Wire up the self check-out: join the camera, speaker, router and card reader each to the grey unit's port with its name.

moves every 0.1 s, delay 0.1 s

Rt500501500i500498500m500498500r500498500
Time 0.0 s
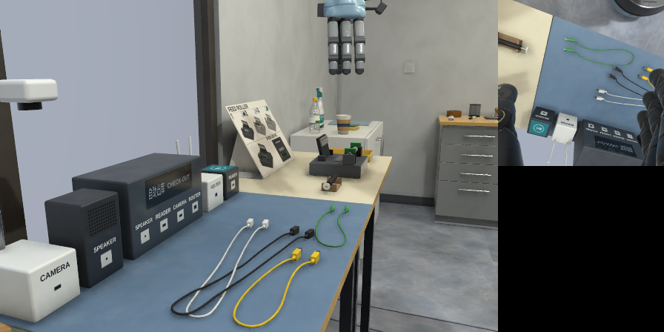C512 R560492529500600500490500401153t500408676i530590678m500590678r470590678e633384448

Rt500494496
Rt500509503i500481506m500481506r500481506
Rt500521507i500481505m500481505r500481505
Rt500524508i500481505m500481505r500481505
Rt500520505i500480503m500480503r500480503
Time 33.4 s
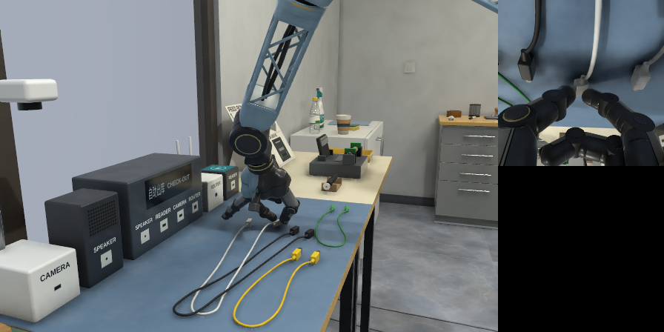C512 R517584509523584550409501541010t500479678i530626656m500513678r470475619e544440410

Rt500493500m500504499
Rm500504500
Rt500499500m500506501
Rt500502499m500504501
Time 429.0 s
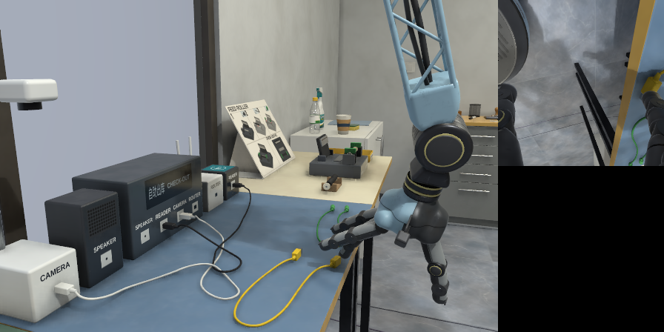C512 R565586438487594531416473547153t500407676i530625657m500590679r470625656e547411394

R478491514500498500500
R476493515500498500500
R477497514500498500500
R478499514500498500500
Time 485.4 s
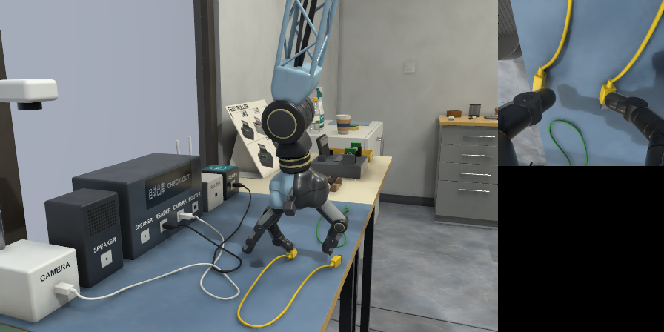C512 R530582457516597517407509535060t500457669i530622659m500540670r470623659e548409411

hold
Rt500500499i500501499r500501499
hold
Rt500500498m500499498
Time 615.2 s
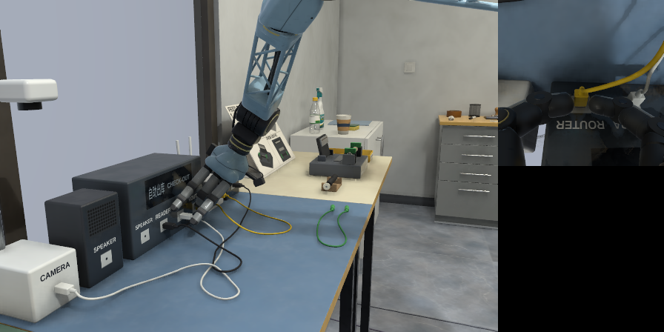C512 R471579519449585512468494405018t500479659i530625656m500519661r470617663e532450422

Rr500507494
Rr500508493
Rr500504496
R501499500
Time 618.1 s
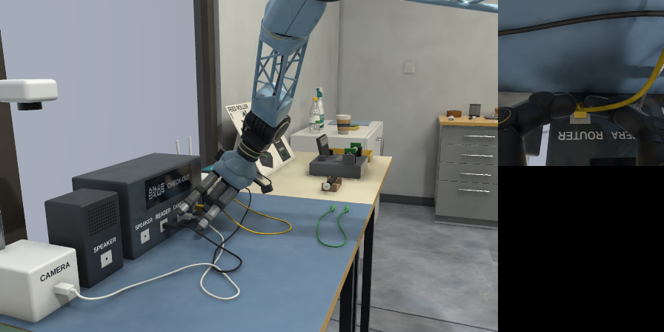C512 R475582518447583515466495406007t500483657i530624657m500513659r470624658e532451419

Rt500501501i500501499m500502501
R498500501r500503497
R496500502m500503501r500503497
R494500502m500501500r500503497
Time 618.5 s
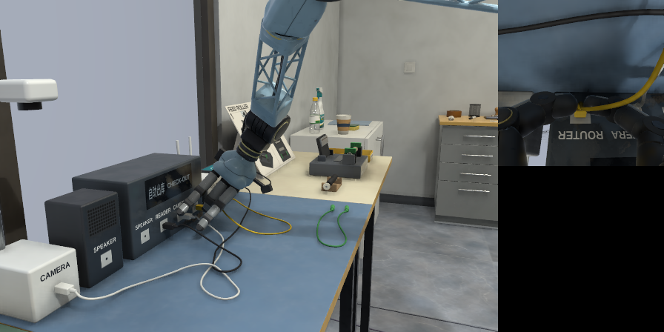C512 R475582518447583515466495406007t500484658i530624657m500513660r470620661e532451419

R495500502r500503497
R495500501r500503497
R494500501r500503497
R492500501
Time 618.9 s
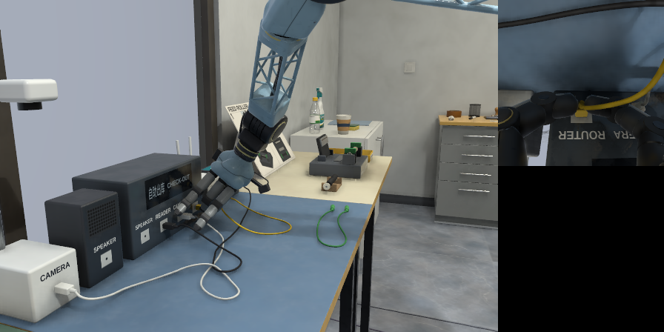C512 R474582519447584515465495406006t500485657i530624657m500514660r470618663e532452420

R492499501t500499501r500503497
R493499501r500503497
hold
Rt500498502r500505496
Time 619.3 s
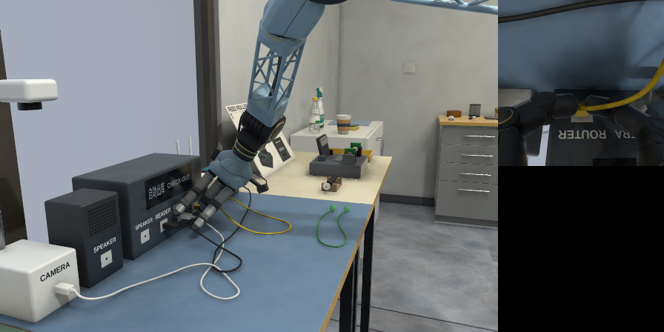C512 R473582519447583515465495406006t500485657i530624657m500514659r470616665e532452421

Rm500500501
hold
R494500500r500505496
R493500501m500501501r500504496
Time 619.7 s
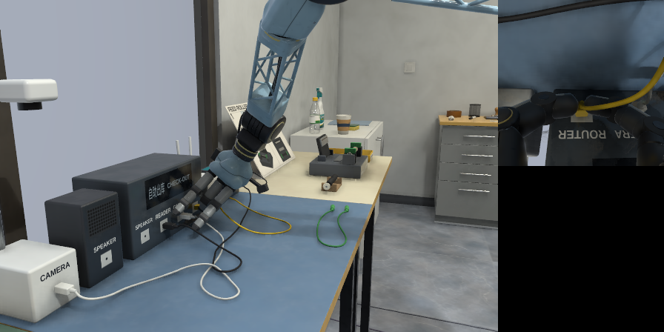C512 R473582519447583515465495406006t500485657i530624657m500513660r470621660e532452421

hold
Rt500497503r500504496
hold
Rm500501502
hold
R495499500t500497504
R500499498t500496504
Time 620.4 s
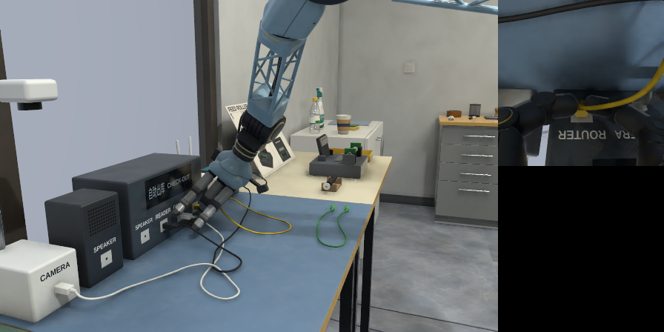C512 R473582519447583515465495406006t500484657i530624657m500513660r470621660e532452421

R502500498
hold
R501501500t500499500m500500499r500505496
Rt500502498
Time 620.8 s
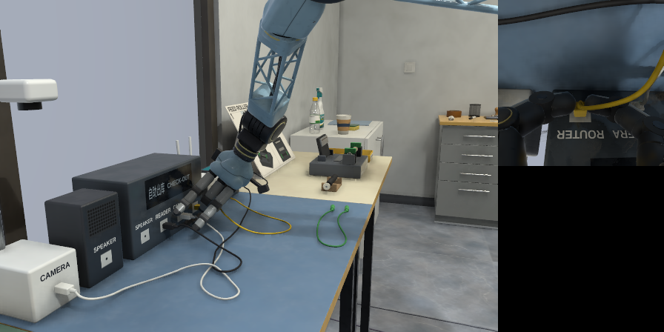C512 R473582518447583515466495406010t500481660i530624657m500514661r470621660e532452420

Rr500503497
Rt500502498
hold
Rt500497499m500503500
R501499499t500494500m500507500
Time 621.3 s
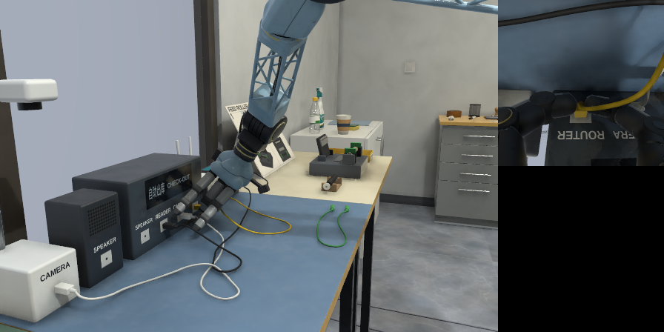C512 R473582518447583515466495406009t500483658i530624657m500515660r470625657e532452420

R499499499500497500500t500492500m500508500
R496501501500491500500
R493502503500488500500
R492503504500489500500
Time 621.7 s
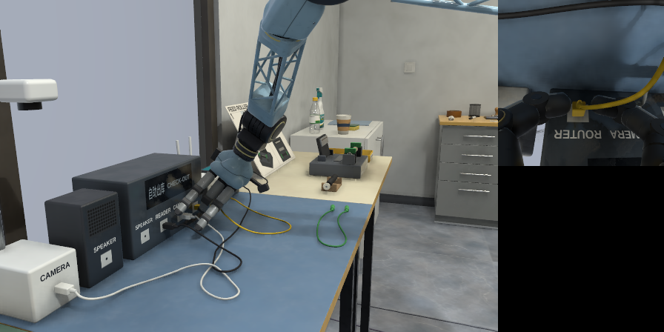C512 R472582519446583510475496403023t500476658i530624657m500522660r470625657e532453423

R491502503500491500500
R491502504499494500500
R493501503499497500500
R496500502500499500500
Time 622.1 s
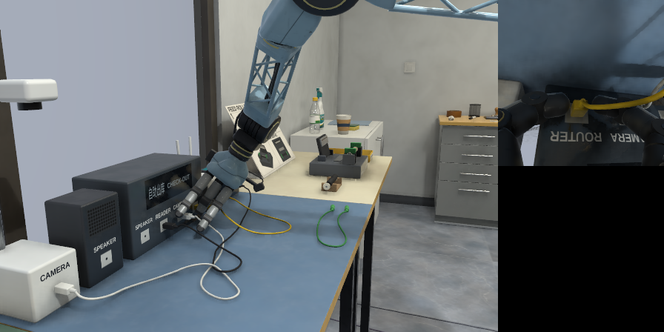C512 R468583520445584505484495401024t500475658i530624657m500522660r470625657e533456428

hold
hold
hold
Rt500505500m500496500
Rt500507500m500495500
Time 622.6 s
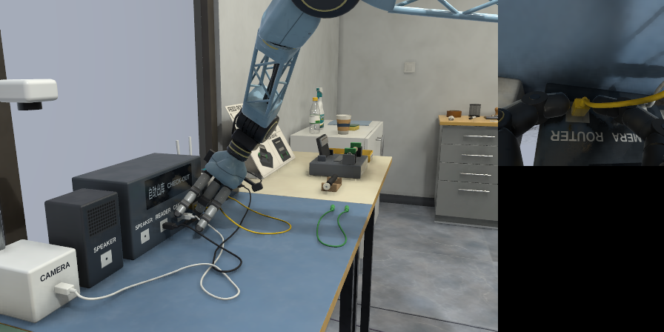C512 R468583520445584505484495401023t500476658i530624657m500522660r470625657e532456428

Rt500506500m500495500
Rt500501499i500500501m500497498r500499501
Rt500504497i500495504m500491495r500495505
Rt500509495i500493506m500484491r500493506
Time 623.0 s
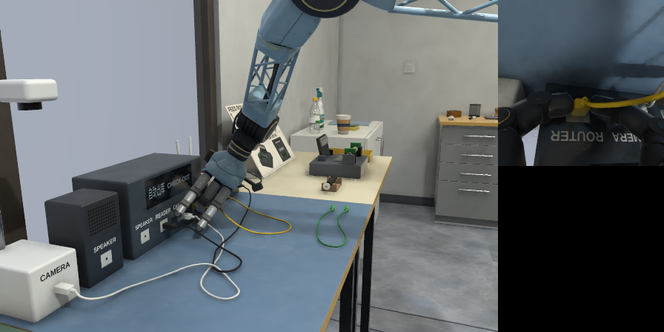C512 R468583520445584505484495401015t500480657i530624657m500518660r470624658e532456428

Rt500511494i500490508m500482490r500493506
Rt500510495i500493505m500484491r500492506
Ri500496503m500485492r500492506
Rt500509496i500499501m500486493r500492506
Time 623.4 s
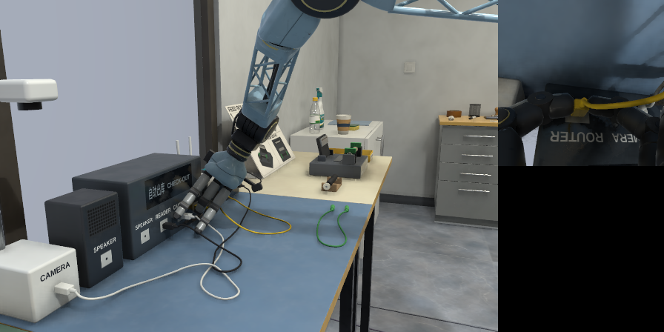C512 R468583520445584505484495401012t500481657i530608670m500516659r470614665e532456427

Rt500508497i500501500m500487494r500492505
Rt500507497m500489495r500492505
Rt500506497i500499500m500490495r500493504
R501500500t500505498m500491496r500493504
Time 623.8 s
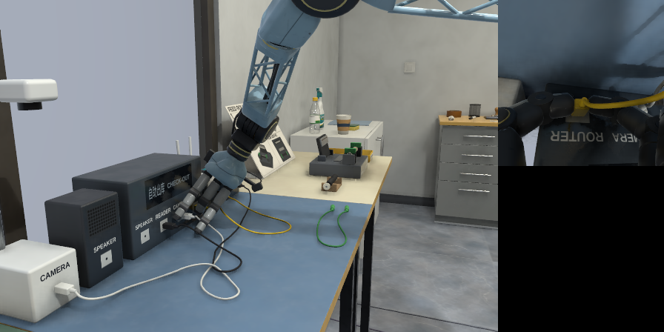C512 R468583520445584505484495401012t500482657i530607671m500516660r470605671e532456428

R503500499m500492497r500494503
R504500498t500504498m500493497r500495503
R505500498r500496502
R505500498t500504498m500494497r500497501
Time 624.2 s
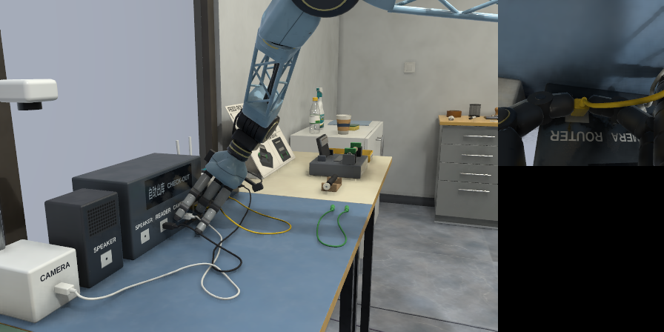C512 R469583520445584505484495401013t500481658i530602674m500517660r470599675e532456427

Ri500507496r500499500
R503500499i500508495m500495498r500501499
Rt500503499i500509494r500504498
Ri500507495m500496498r500505497
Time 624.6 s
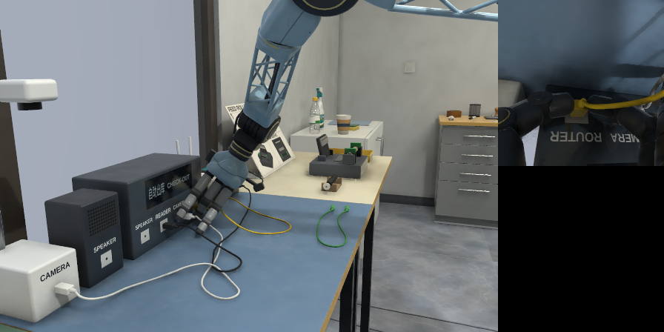C512 R469583519446584505484495401013t500481658i530607671m500517661r470598675e532455427

Ri500505496r500506497
Rt500500499i500509493m500499498r500509495
Rt500496500i500509494m500504499r500517489
Rt500492500i500517487m500507499r500518487
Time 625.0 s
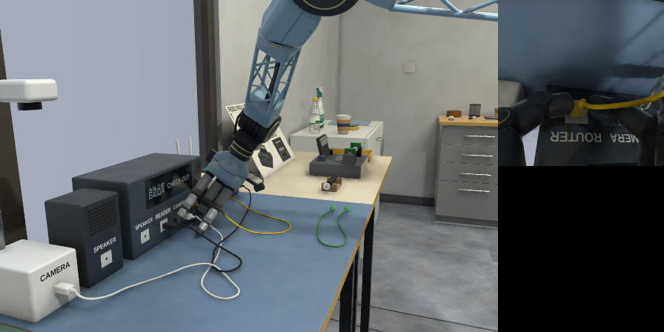C512 R470583519446584505484495401015t500480658i530609670m500518661r470606671e532455427

Rt500492501i500513489m500508500r500515489
Rt500495499i500509492m500505500r500509493
Rt500498499
hold
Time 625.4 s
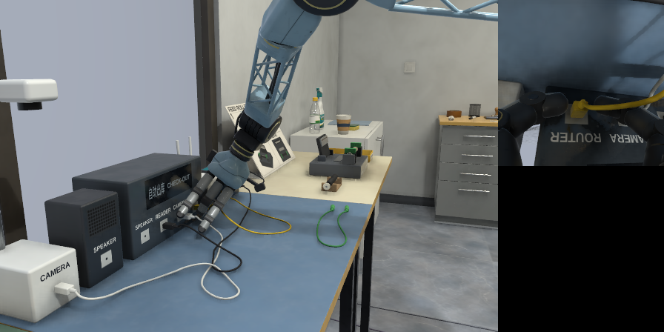C512 R470583519445584505484495401029t500473657i530624657m500525660r470625657e533455427

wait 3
R500498500
R500496500
R500491500
R501486499
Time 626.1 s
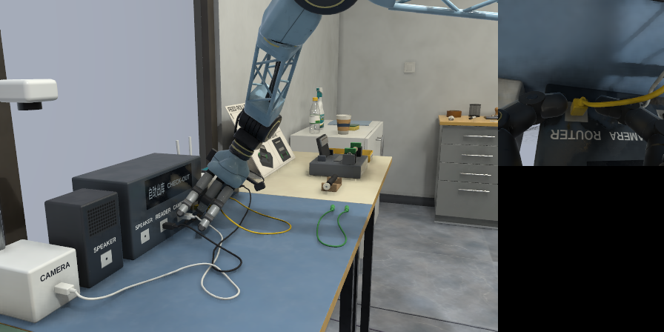C512 R470581519445584505484495401029t500473657i530624657m500525660r470625657e533454427

R505482497
R510480496
R514479495
R516480496e502483491
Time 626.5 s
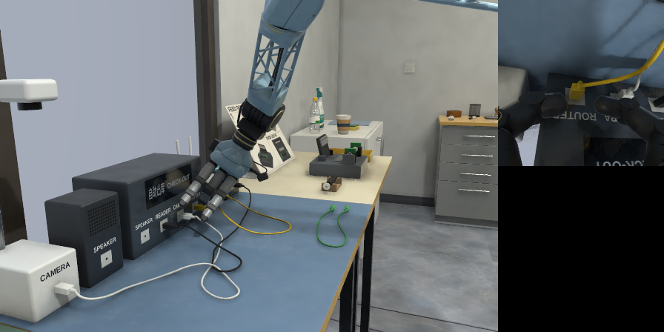C512 R473574518445584505484496401029t500473657i530624657m500525660r470625657e534447424

R515484497
R512489498
R507495499
hold
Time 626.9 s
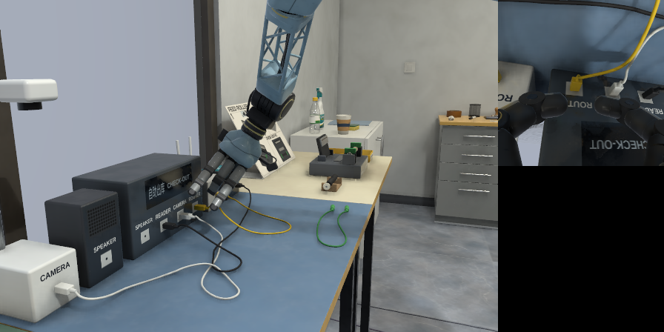C512 R478569517445584505484495401029t500473657i530624657m500525660r470625657e534443422

hold
hold
R505499501500502500500t500503500m500497500
R511498502499505500500t500504499i500499501m500496498r500499501
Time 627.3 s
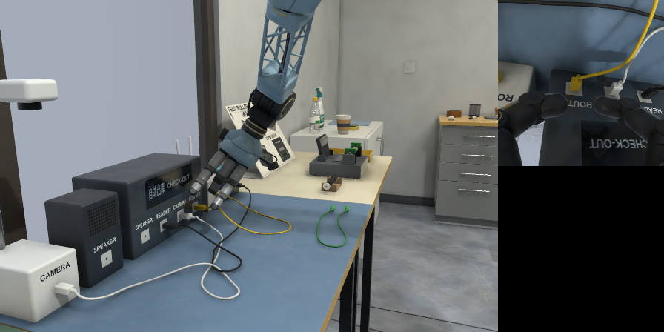C512 R479569517445584505483495402029t500473657i530624657m500525660r470625657e534442422

R519497504499509499500t500502500i500501500m500499500r500500499
R525496505499512499500m500498499r500499500
R530497506499515499500t500503499i500495504m500493498r500498502
R532498507499516499500t500499500i500499501m500500501r500503497
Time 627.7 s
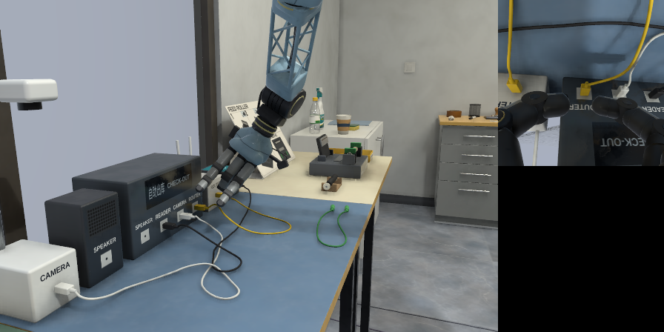C512 R488567519447584512468494405022t500476657i530623658m500521659r470620661e535438420

R533499507499516498500t500503499i500499500m500496499r500503498e502492493
R533499507498516498500t500499501i500505496m500503502r500505496
R532499506498516499500
R531499506499517499500r500502498
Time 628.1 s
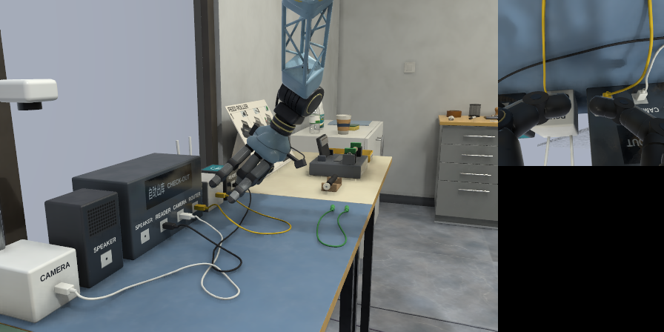C512 R501567523452585522448492415021t500476657i530624658m500521660r470624658e537434418

R530500505499516499500i500501499r500501499
R530500505499516499500r500502498e501495494
R531500505499516499500
R532500504499517499500
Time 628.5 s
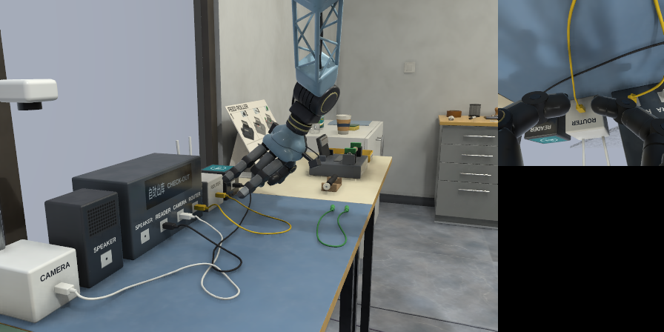C512 R514567525459586530430491429023t500476658i530625657m500522660r470623659e537432417

R532501504499517500500
R532502504499517500500
R532504504499518500500
R532504504499518500500e501498500
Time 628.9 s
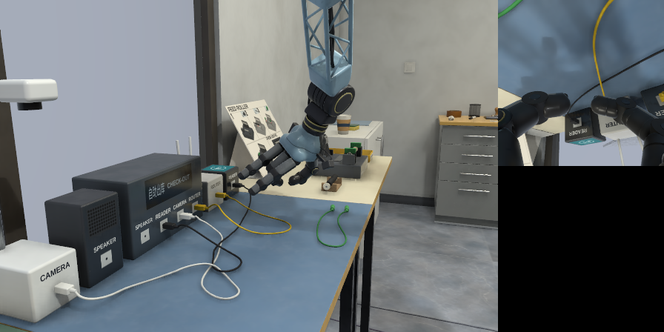C512 R527568527467586538415490449023t500476658i530625657m500522660r470623659e538429417

R532505504499518500500
R531505504499517500500
R530506503499517500500
R530506503499517500500
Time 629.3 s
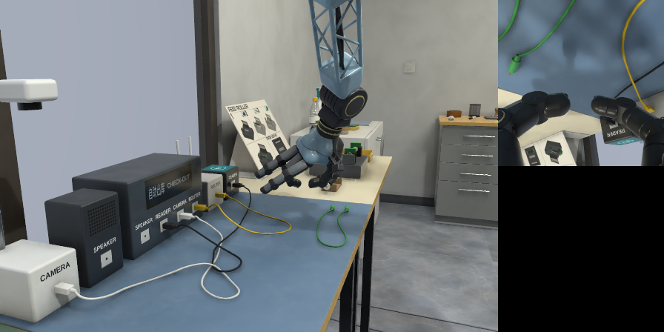C512 R538569529475587543406489468023t500476658i530625657m500522660r470623659e539428418

R529507503499516500500e501498508
R528507504499515500500
R526507505499514500500
R524507505500514500500
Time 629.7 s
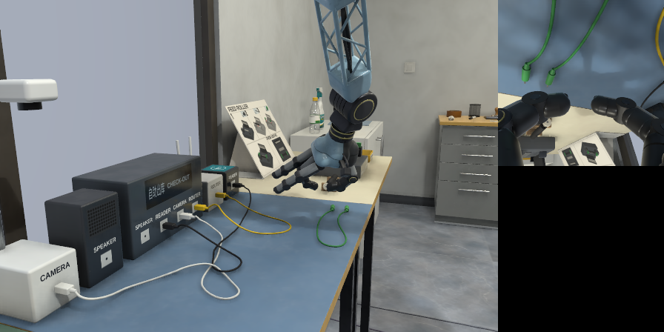C512 R551573530486587547401488493023t500476658i530625657m500522660r470623659e540427423

R524507505500512499500e501503509
R523508505500511499500
R520509507500510500500
R519510508500509500500
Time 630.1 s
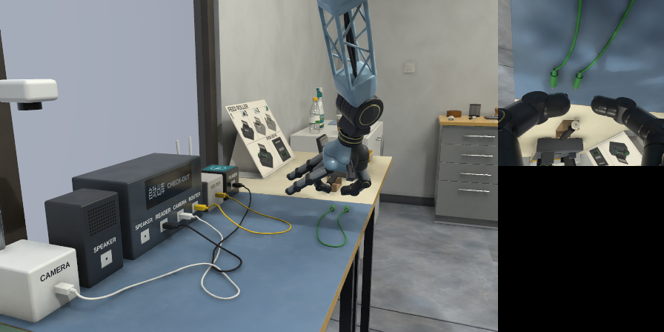C512 R561576533494587548401488509023t500476658i530625657m500522660r470623659e540429427

R517511507500508500500
R515511506500506500500
R512509505500505500500
R509506504500503499500
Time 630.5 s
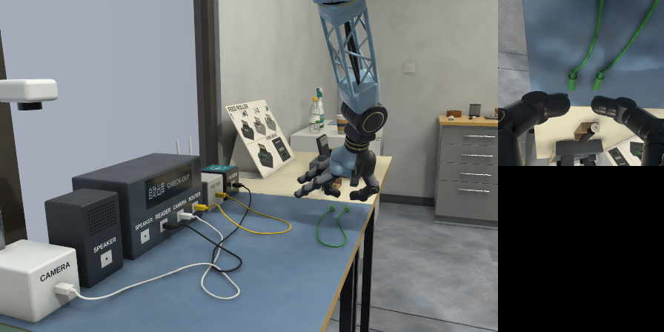C512 R567580536498587549402488518023t500476658i530625657m500522660r470623659e539433432

hold
R501500500500501500500
hold
R500500500500500500500
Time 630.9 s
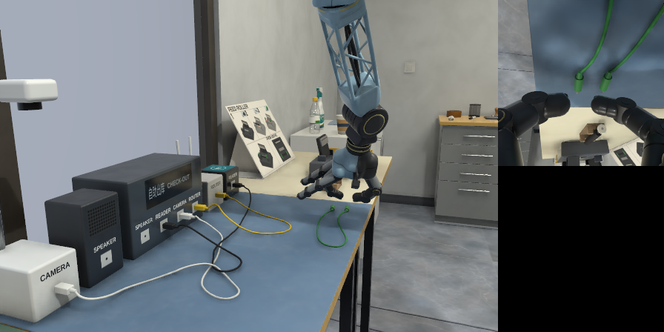C512 R568581536499587549403488520023t500476658i530625657m500522660r470623659e540433433

hold
R500502500499499500500t500504500m500497500r500502498
R500504501498497499500t500503499i500498501m500495498r500501499
R500507502496495498500t500501500i500499500m500499500r500502498
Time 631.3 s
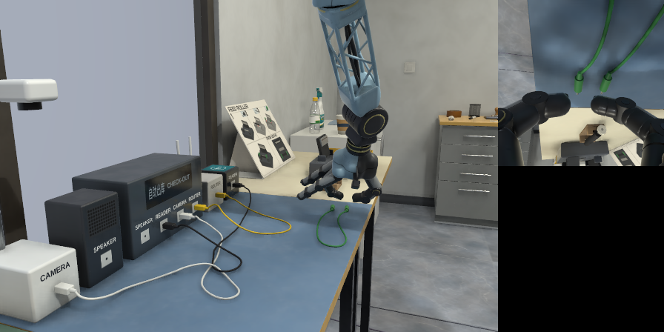C512 R568582536499588547402489518019t500478658i530624657m500519660r470622659e540433434

R499509503494493498500t500501500m500498499e508496522
R499510503495494498500t500505498i500498502m500492497r500500499
R500510501497497499500t500500501i500502499m500500501r500503497
R499509499t500501500i500501500m500499500r500503497
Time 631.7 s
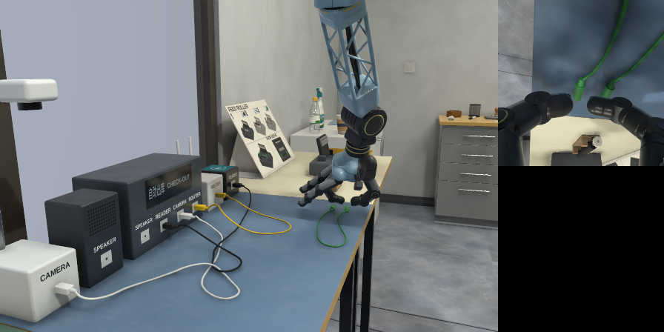C512 R568586537498591542401493511011t500480657i530623658m500515658r470619662e542433440

R500507500t500499501i500502499m500504502
R501506501r500505496
R500504500
Rr500505496
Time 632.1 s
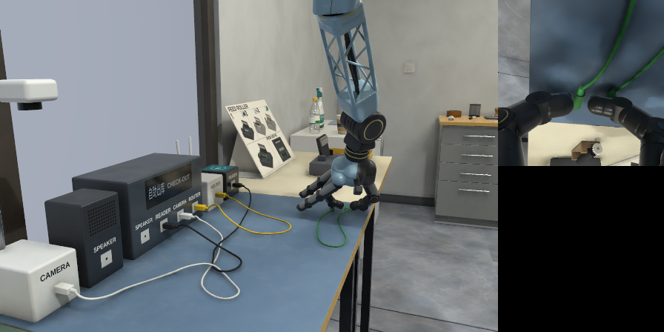C512 R568588537498591542401492512016t500479658i530624657m500518660r470623659e541435441

Rr500502498
R501500500
Rr500501499
hold
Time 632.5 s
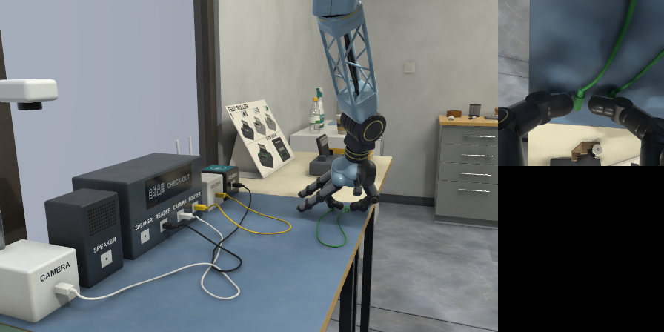C512 R568588537498591542401492512016t500479658i530624658m500518660r470623658e541436441

R500500500
R500501500
hold
R500501500
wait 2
Rt500504500m500497500r500501499
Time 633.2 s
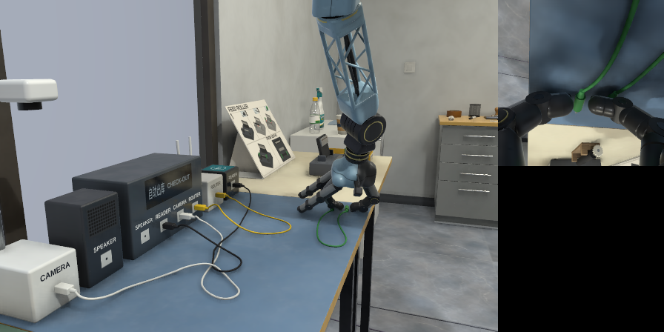C512 R568589537498591542401492512016t500479658i530624658m500518660r470623658e541436441

Rt500505500m500495500
hold
Rt500504500m500495500r500502498
Rt500504500m500495500
Rm500495500
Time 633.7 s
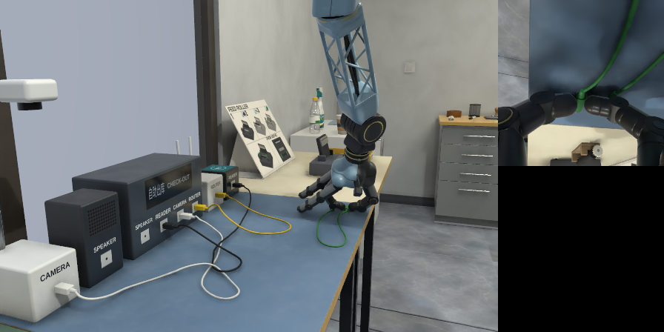C512 R568589537498591542401492512006t500484658i530624658m500513660r470622659e541436441

Rt500500499m500498498r500502498
Rt500501498i500497503m500495496r500499501
Rt500502497i500492507r500494505
Rt500504498i500490508m500494497r500491507
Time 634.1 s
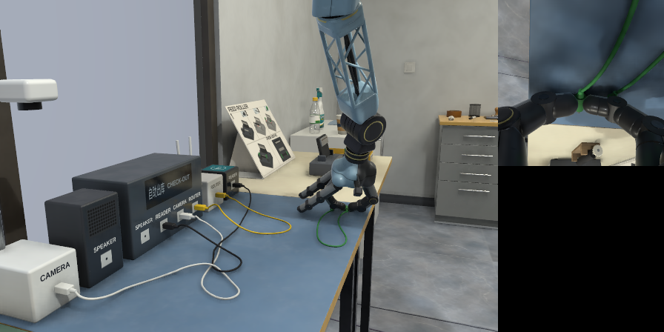C512 R568589537498591542401492512005t500484658i530623659m500512660r470621661e541436441

Ri500491507r500491507
Ri500491506r500492505
R501498500i500492506r500493504
R501495500i500492505r500495503
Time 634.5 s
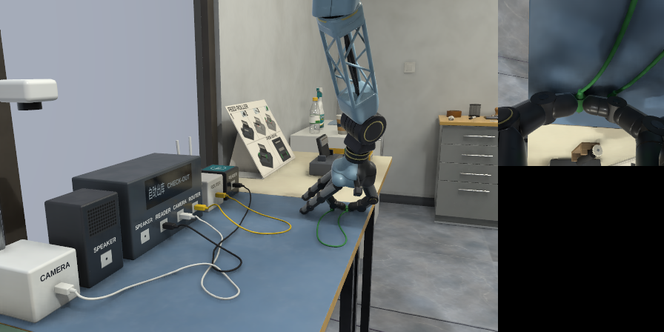C512 R568589537497591542401492512005t500484658i530615665m500512660r470610669e541436441

R501493500i500492505r500492505
R500492500r500492505
R500493500i500493504r500494503
R500493500i500492504
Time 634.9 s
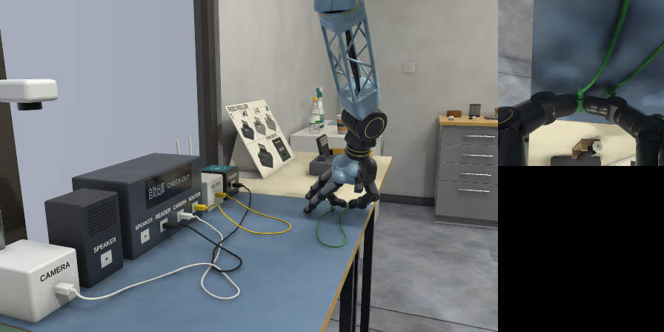C512 R568586537498591542401492512005t500484658i530606671m500512660r470602674e542432441

R500495500r500498501
Ri500495503r500497501
Ri500495502r500496502
hold
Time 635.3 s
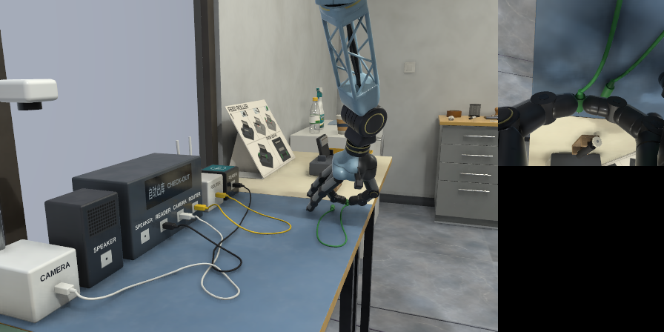C512 R568584537498591542401492512005t500484658i530599675m500512660r470598675e543431441

hold
R500498500t500506496i500502499m500491495r500501499
R500496500t500509495m500486493
R500495500i500501500m500486492r500500499
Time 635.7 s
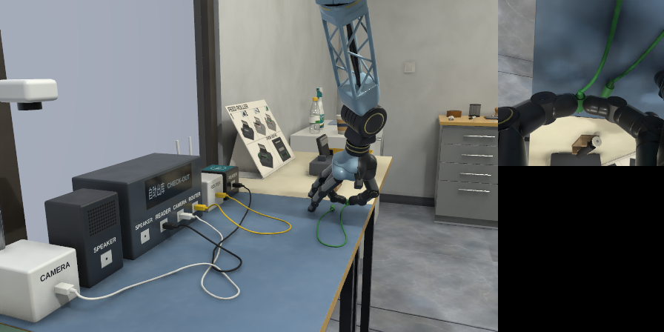C512 R568584537498591542401492512005t500484658i530596675m500512660r470596675e543430441

R500495499i500499500r500499500
R500495500t500510494i500498501m500486492
R500495500r500499501
hold
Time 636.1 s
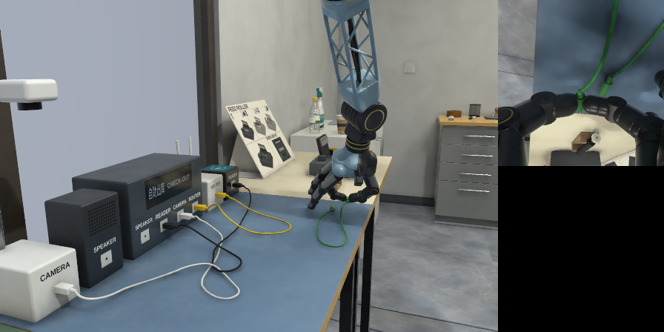C512 R568582537498591542401492512005t500484658i530595676m500512660r470596675e544428441

hold
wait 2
Ri500508496r500508496
Ri500509495r500509495
Ri500509495r500509495
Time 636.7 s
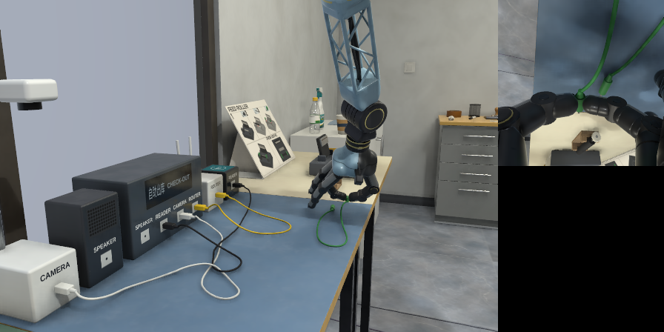C512 R568581537498591542401492512005t500484658i530599675m500512660r470599675e544427441

Ri500509495r500509495
Ri500509495r500509495
Ri500509494r500509494
Ri500508494r500508494
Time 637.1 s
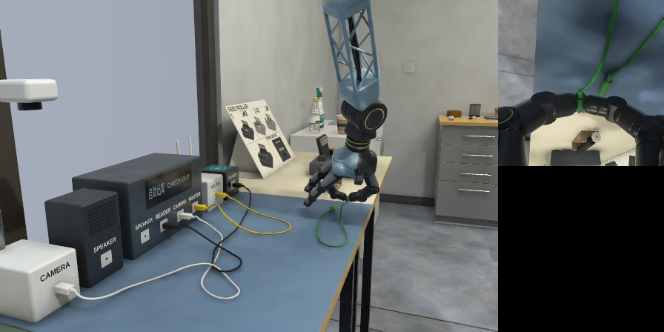C512 R568581537498591542401492512005t500484658i530610668m500512660r470610668e544427441

Ri500508494r500508494
hold
hold
R498494495500498500500
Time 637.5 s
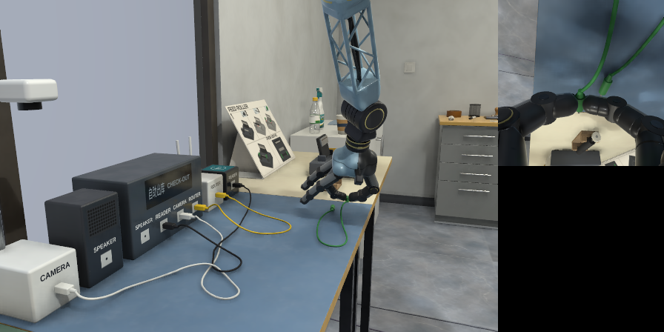C512 R568581537498591542401492512005t500484658i530618662m500512660r470618662e544427441

R494488490500496500500
R490481484500494500500
R486477480499493500500
R483475476499491500500
